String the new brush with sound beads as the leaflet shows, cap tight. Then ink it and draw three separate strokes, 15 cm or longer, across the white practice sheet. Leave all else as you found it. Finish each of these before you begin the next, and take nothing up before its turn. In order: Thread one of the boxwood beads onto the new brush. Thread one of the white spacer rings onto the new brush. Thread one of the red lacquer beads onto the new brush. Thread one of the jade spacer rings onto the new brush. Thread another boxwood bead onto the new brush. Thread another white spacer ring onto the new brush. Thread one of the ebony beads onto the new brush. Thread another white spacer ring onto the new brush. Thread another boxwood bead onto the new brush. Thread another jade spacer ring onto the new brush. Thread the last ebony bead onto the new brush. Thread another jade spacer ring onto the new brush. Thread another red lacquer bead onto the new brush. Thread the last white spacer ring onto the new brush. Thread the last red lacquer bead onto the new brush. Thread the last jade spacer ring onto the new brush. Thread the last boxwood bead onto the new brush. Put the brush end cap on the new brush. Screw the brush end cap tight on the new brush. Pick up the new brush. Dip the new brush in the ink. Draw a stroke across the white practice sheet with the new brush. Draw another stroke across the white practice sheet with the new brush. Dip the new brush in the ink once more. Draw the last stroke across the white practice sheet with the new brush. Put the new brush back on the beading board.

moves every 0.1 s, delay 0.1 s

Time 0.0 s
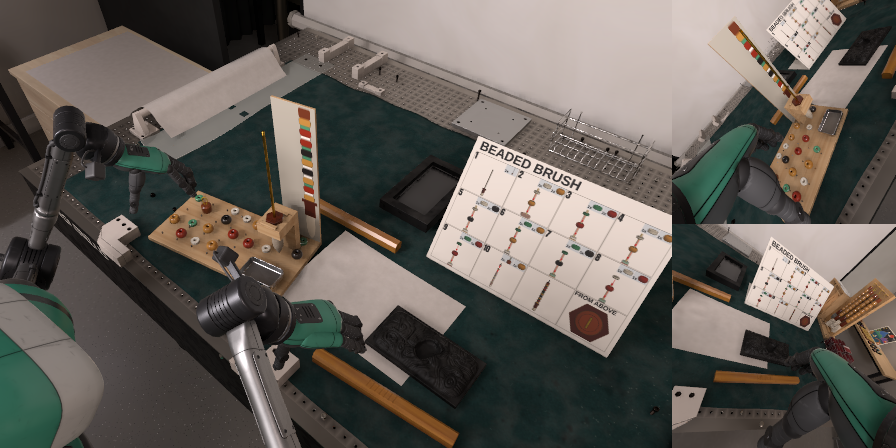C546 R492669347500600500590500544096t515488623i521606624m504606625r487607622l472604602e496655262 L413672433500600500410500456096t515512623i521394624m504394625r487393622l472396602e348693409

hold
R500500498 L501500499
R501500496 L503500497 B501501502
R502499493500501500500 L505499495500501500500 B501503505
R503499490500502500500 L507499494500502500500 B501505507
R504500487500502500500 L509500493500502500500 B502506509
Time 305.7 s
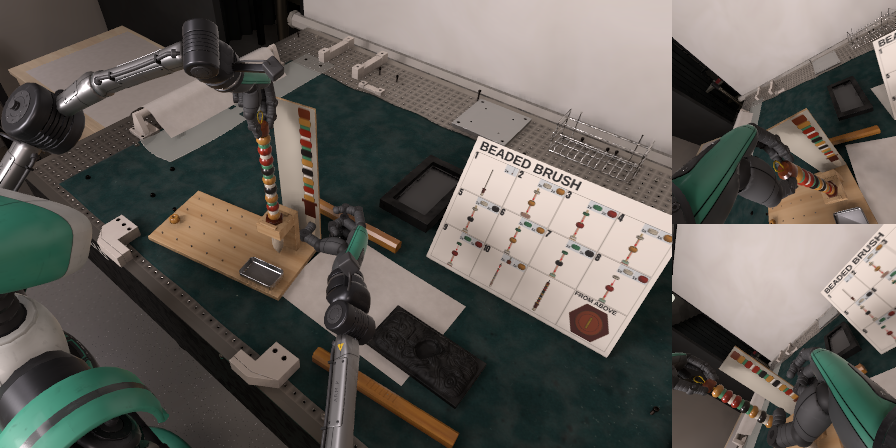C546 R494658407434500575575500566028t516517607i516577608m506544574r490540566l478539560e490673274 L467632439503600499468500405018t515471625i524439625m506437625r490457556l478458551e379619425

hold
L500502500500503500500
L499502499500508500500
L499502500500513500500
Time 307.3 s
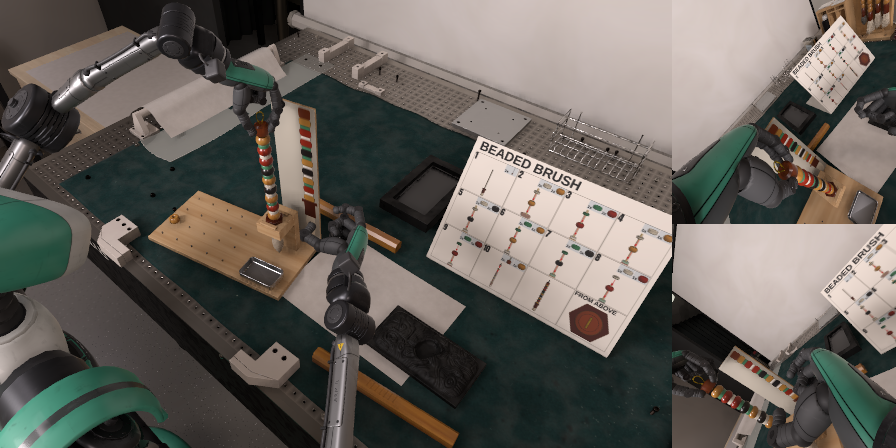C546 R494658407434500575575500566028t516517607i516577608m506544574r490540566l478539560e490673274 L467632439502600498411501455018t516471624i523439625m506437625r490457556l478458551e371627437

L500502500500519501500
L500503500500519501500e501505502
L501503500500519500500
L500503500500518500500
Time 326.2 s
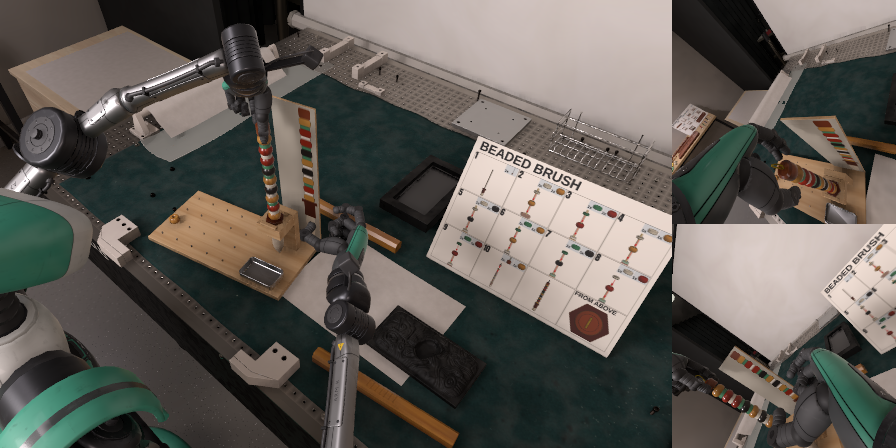C546 R494658408434500575575500566028t516517607i516577608m506544574r490540566l478539560e490673274 L467633439500600500521500402044t515483624i524424625m507424625r490460566l479461560e394619408

hold
Lt500495500i500504500m500505500
Lt500496500i500504500m500505500
Lt500496500m500505500
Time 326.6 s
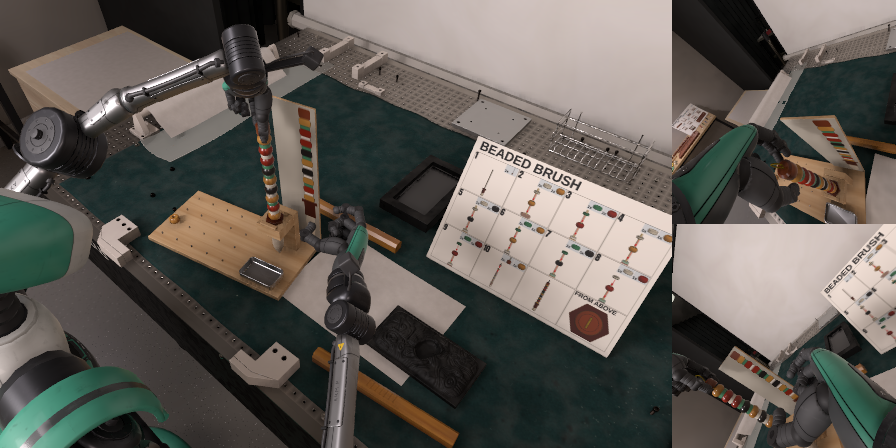C546 R494658408434500575575500566028t516517607i516577608m506544574r490540566l478539560e490673274 L467633439500600500521500402034t515478624i524428625m507429625r490460566l479461560e394619408

Lt500496500i500504500m500505500
Lt500495500i500504500m500505500
Lt500495500i500504500m500505500
Lt500495500i500504500m500505500
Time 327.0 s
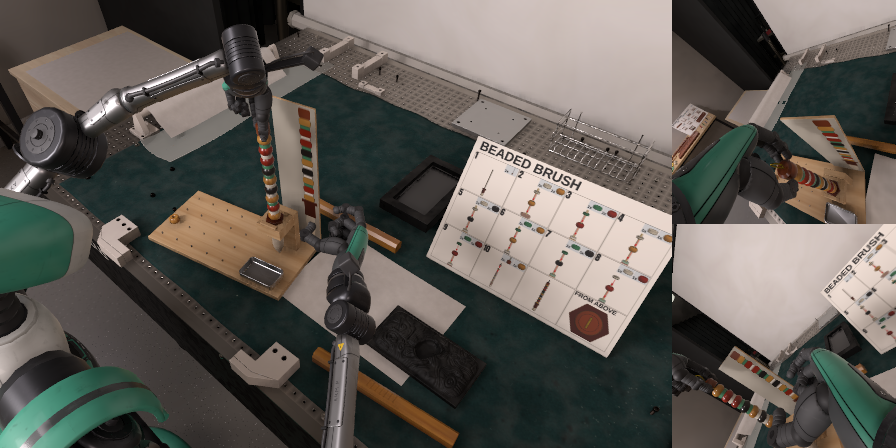C546 R494658408434500575575500566028t516517607i516577608m506544574r490540566l478539560e490673274 L467633439500600500521500402023t515473625i524434625m507436625r490460566l479461560e394619408

Lt500500499i500504501m499500500
L500499500500502500500t500501499i500504500
L500500500500505500500t500492498i500501499m500504498
L499500500500510500500t502480495i499506498m500510497r500500498l500500498
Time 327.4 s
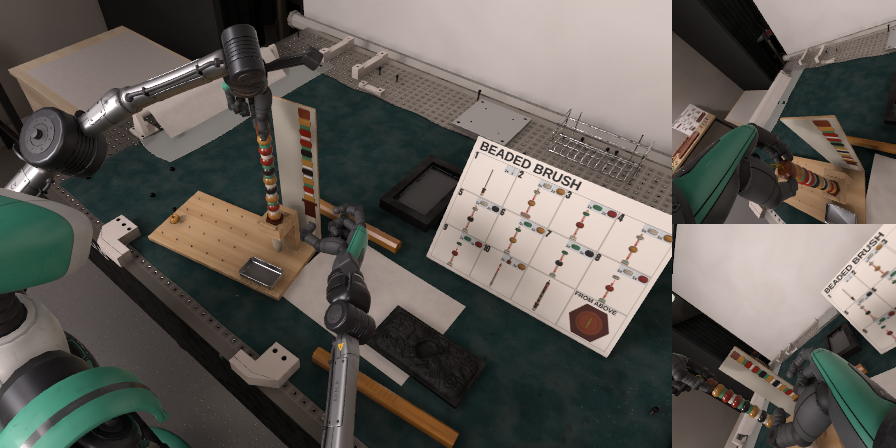C546 R494658408434500575575500566028t516517607i516577608m506544574r490540566l478539560e490673274 L467633439500600500518500402021t515473624i524436625m506437625r490460566l479461560e393619409

L499499500500515500500t502479495i499506498m500510497r500500497l500500497
L499499500500518500500t501479494i498509497m499511496r500500497l501500497e481493517
L499500500500518500500t501479493i498511497m499512495r500500497l501500497e480494516
L499500500499518500500t500479493r500500497
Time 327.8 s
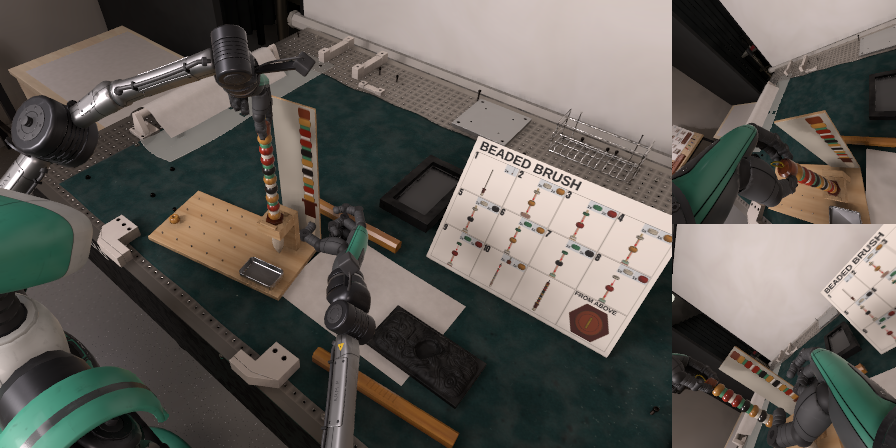C546 R494658408434500575575500566028t516517607i516577608m506544574r490540566l478539560e490673274 L467633439500600501498501400018t516469624i524436625m506438626r490460563l479461557e386616416

L500499500499519500500r500500497l500500498
L500499500500519500500r500500497l500500498
L500499500500519500500
L500500500500518500500r500499498l500499498
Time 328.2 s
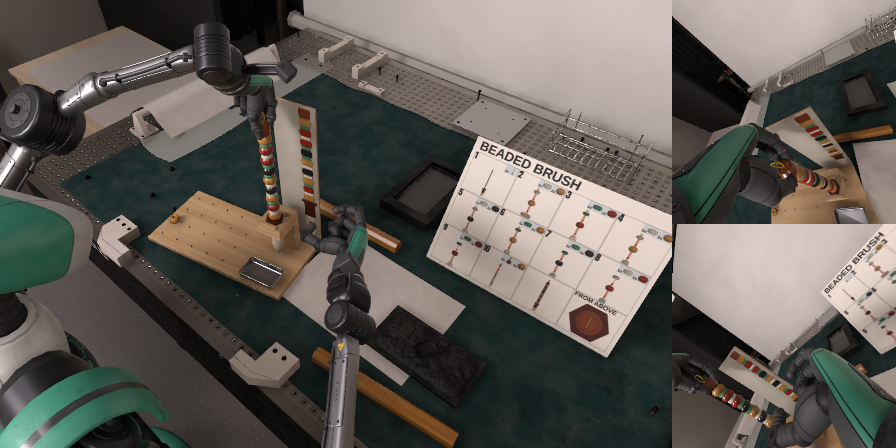C546 R494658408434500575575500566028t516517607i516577608m506544574r490540566l478539560e491673274 L467633439500600500468500405017t516469624i524436625m505438626r490460559l479461554e380617423

L500500500500518499500
L500500499499519499500
L500500500499519500500r499499498l500499499e488503511
L500499500500518500500
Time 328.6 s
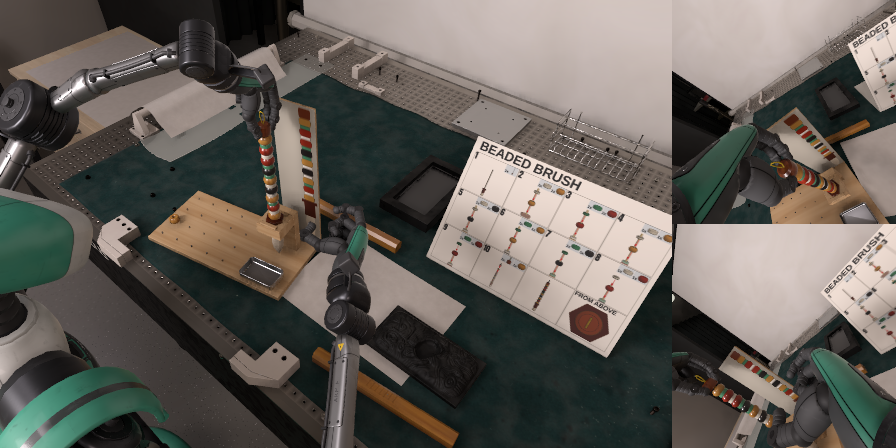C546 R494658407434500575575500566028t516517607i516577608m506544574r490540566l478539560e490673274 L467633439500600500447500415017t516469624i524436625m505438625r490459558l479460552e375618428

L500499500500518500500
L500499500500519500500t499479493r500498499l500499499
L500499499500519500500
L499499500500518500500
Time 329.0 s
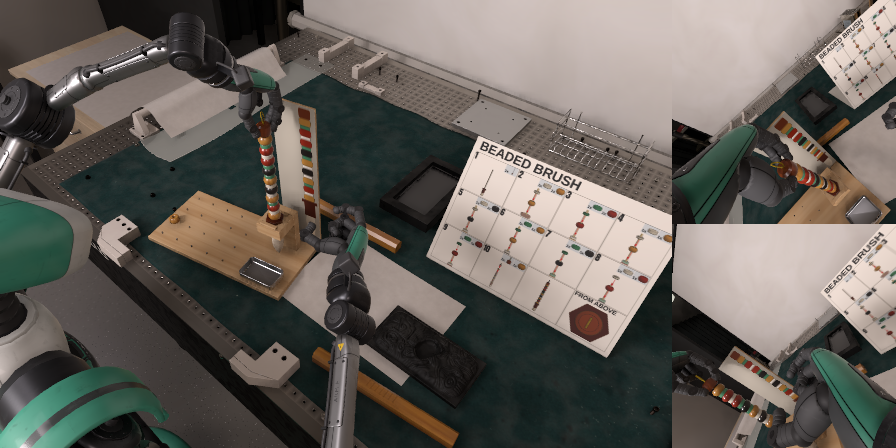C546 R494658408434500575575500566028t516517607i516577608m506544574r490540566l478539560e490673274 L467633439500600500424500435017t515469624i524436625m505438626r490457556l478458551e372621432

L499499499499518500500
L499499500499518499500
L499499500500519499500
L500499500500519500500e497505505
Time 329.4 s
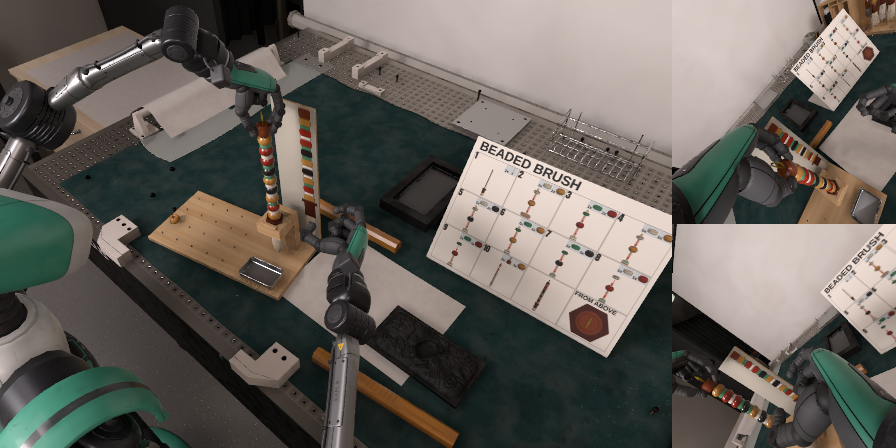C546 R494658408434500575575500566028t516517607i516577608m506544574r490540566l478539560e490673274 L467633439500600500410500457017t515470624i524436625m505438626r490457556l478458551e370625435

L500499500500518500500e499504503
L500499499500518500500
L500500499500519500500
L500499499500519500500
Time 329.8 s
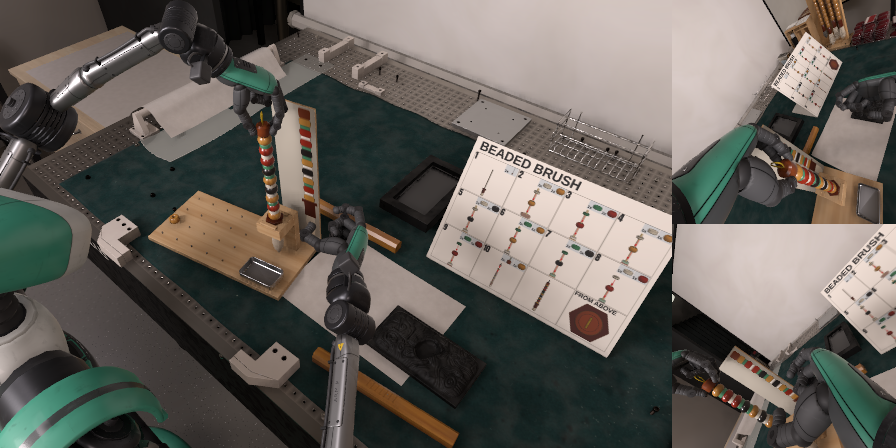C546 R494658408434500575575500566028t516517607i516577608m506544574r490540566l478539560e490673274 L467633439500600500402500483017t515470624i524436625m505438626r490457556l478458551e370627436

L499500500500518500500
L499500500499518500500
L499500500499518500500
L500500499500519500500
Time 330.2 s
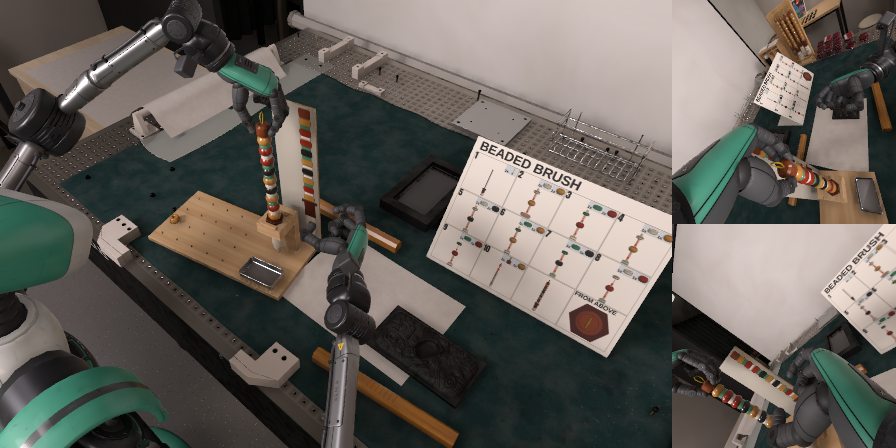C546 R494658407434500575575500566028t516517607i516577608m506544574r490540566l478539560e490673274 L467633439500600500400500506017t515470624i524436625m505438626r490457556l478458551e373630437

L500500499500519500500
L500500499500519500500
L499500499500518500500
L499500499500518500500
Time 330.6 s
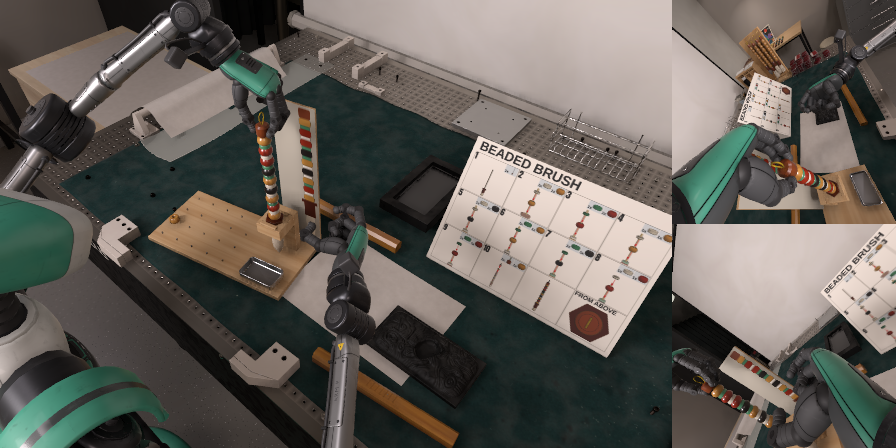C546 R494658408434500575575500566028t516517607i516577608m506544574r490540566l478539560e490673274 L467633439500600500405500532017t515469624i524436625m505438626r490457556l478458551e378631435

L499500500500518500500
L500500500500517500500
L500500500500513501500
L500500499500508501500t500478492i498511496m500512494
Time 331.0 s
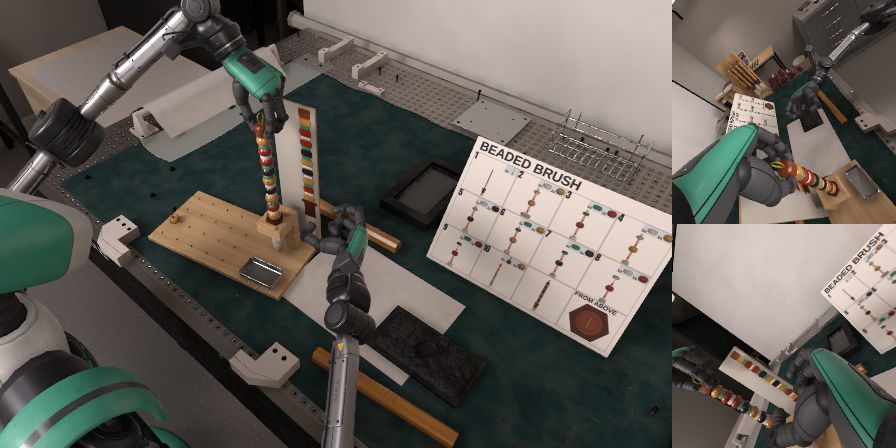C546 R494658408434500575575500566028t516517607i516577608m506544574r490540566l478539560e490673274 L467633439500600500417500556017t515469624i524436625m505438625r490457556l478458551e384630430

hold
Lt500480493i499510496m500511495
hold
hold
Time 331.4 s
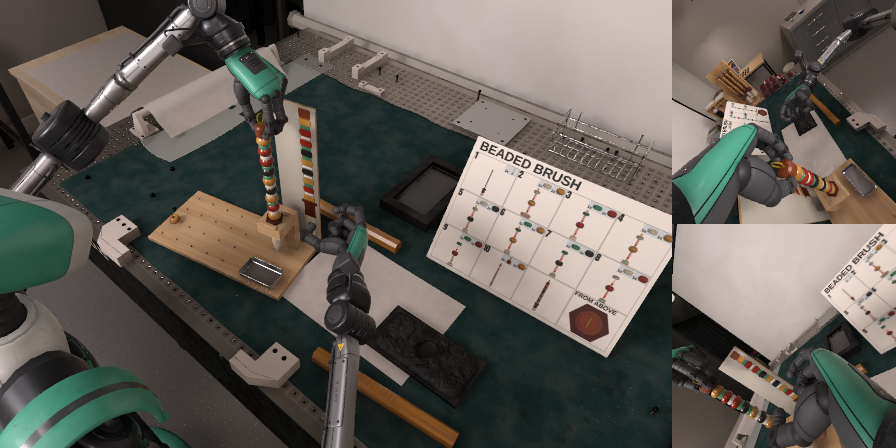C546 R494658408434500575575500566028t516517607i516577608m506544574r490540566l478539560e490673274 L467633439500600500419500558017t515470624i524437625m505439625r490457556l478458551e385630429

hold
Lt500489497i499505499m500506498
Lt501500500i499500500m500501500
Lt500501500i500499500m500499500
Lt500501500i500498500m500498500
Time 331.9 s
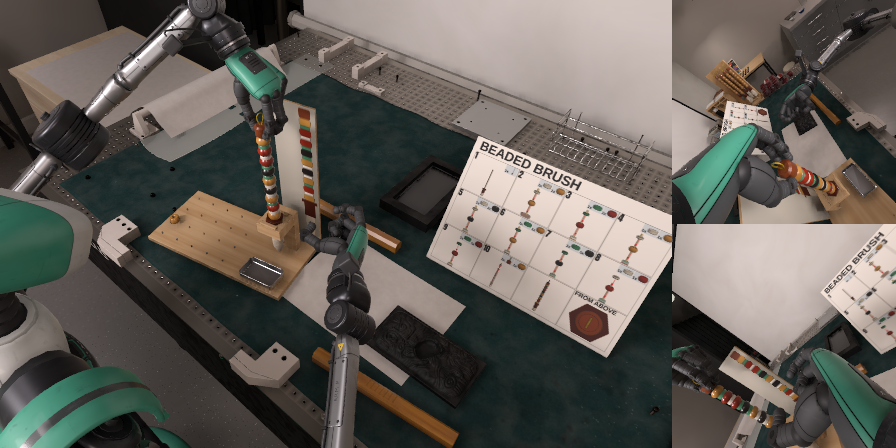C546 R494658408434500575575500566028t516517607i516577608m506544574r490540566l478539560e490673274 L467633439500600500419500558021t515472625i524435625m505437625r490457556l478458551e385630429

Lt500501500i500498500m500498500
Lt500502500i500497500m500497500
Lt500508499i500492500m500490499r500502504l500501503
Lt500510500i500489501m501488500r500501504
Li500493500r500502507l501502506
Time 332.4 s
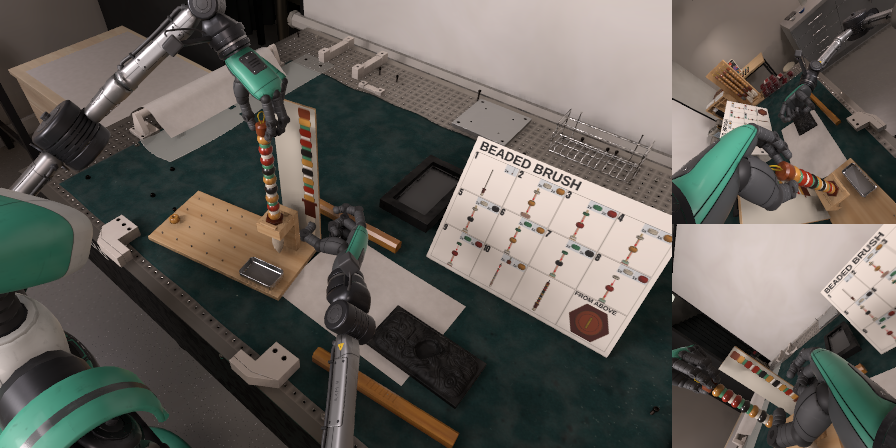C546 R494658408434500575575500566028t516517607i516577608m506544574r490540566l478539560e490673274 L467633439500600500419500558037t515479624i524427625m505428625r490458559l478459553e385630429

Ll500501503
Lt500501500r500500503l500500503
Lr500500502l500500502
L500499500500498500500r500500502
L500499500500495500500l500500502
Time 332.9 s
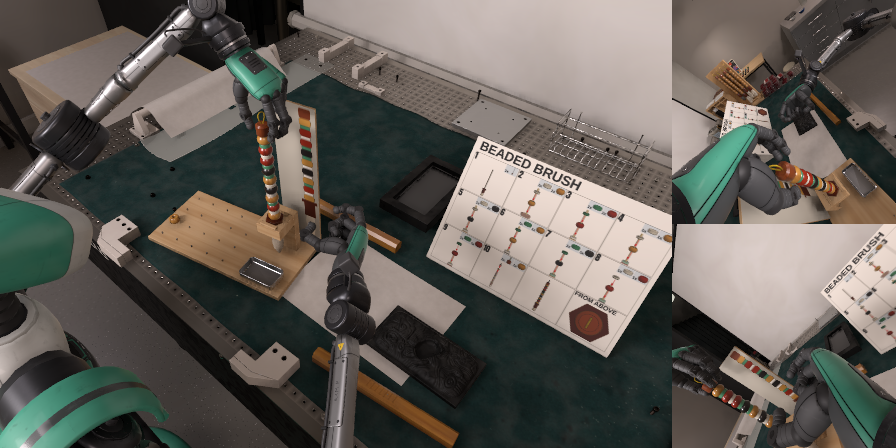C546 R494658408434500575575500566028t516517607i516577608m506544574r490540566l478539560e490673274 L467633439500600500419500558044t515483624i524424625m506424625r490459564l478460558e385630429

L500500500500490500500i500499500r500500502e487500510
L500500500500485500500l501501501
L499499500500482500500
L499499500500482499500
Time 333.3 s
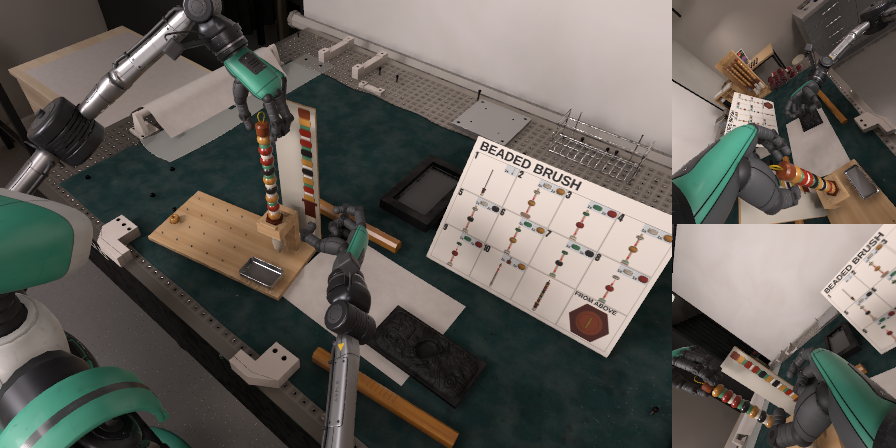C546 R494658408434500575575500566028t516517607i516577608m506544574r490540566l478539560e490673274 L467633439500600500410500544044t515483624i524424625m506424625r490459566l479461559e379630433

L500499500500482499500
L500499500500482500500
L500499499500481500500
L500500499500481500500
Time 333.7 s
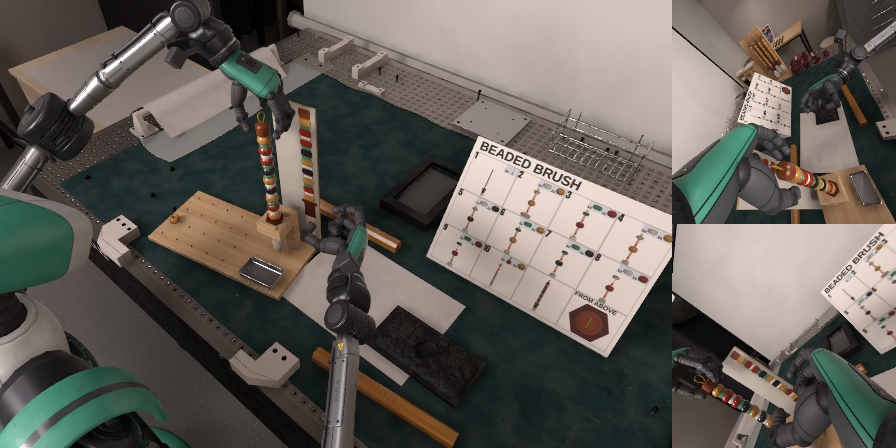C546 R494658408434500575575500566028t516517607i516577608m506544574r490540566l478539560e490673274 L467633439500600500401500515044t515483624i524423625m506424625r490459566l479461559e374630436

L500500500500482500500
L500499500500482500500
L500499500500482500500e492491499
L500499500500481500500
